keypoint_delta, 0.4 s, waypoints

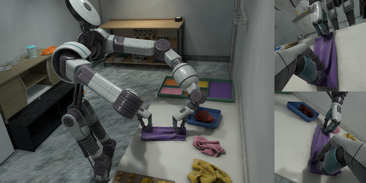R -19 982 1402, 0 100 0, 93 0 -37, 0, tips 24 51 152, 34 72 155, 5 68 153. L 210 982 1353, 0 100 0, 95 0 32, 0, tips 23 -50 152, 31 -72 155, 5 -67 153. Base. Camera 1024, -3 45 89, 100 7 0

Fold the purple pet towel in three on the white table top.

R498482496499500501499500501t501526489i496477490m501493497 L501480502501500500501500500t503473488i498523490m501507496
